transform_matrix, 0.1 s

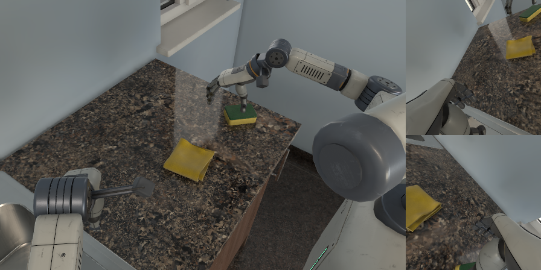R 471 -367 103, 2 0 -100, 96 27 2, 85, tips 15 -4 124, 21 97 125, 4 97 126, -12 97 122, -28 97 106. L 476 138 171, 0 0 -100, -75 67 0, 47, tips 15 -16 124, 21 -78 125, 4 -78 125, -13 -78 122, -28 -80 109. Camera 159 334 731, 34 -62 -71, -84 -54 8
right matrix: -0.272 0.962 0.018 0.471 0.962 0.272 0.000 -0.367 -0.005 0.018 -1.000 0.103; gripper: 0.085; thumb: 0.015 -0.004 0.124; index: 0.021 0.097 0.125; middle: 0.004 0.097 0.126; ring: -0.012 0.097 0.122; little: -0.028 0.097 0.106
left matrix: -0.667 -0.745 -0.001 0.476 -0.745 0.667 0.004 0.138 -0.003 0.004 -1.000 0.171; gripper: 0.047; thumb: 0.015 -0.016 0.124; index: 0.021 -0.078 0.125; middle: 0.004 -0.078 0.125; ring: -0.013 -0.078 0.122; little: -0.028 -0.080 0.109

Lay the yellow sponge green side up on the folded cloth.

right matrix: 0.021 1.000 0.010 0.468 1.000 -0.021 -0.001 -0.389 -0.001 0.010 -1.000 0.097; thumb: 0.015 -0.003 0.124; ring: -0.012 0.097 0.121; little: -0.029 0.097 0.106
left matrix: -0.667 -0.745 -0.001 0.476 -0.745 0.667 0.005 0.138 -0.003 0.004 -1.000 0.171; gripper: 0.046; thumb: 0.015 -0.017 0.124; index: 0.021 -0.077 0.125; middle: 0.004 -0.077 0.125
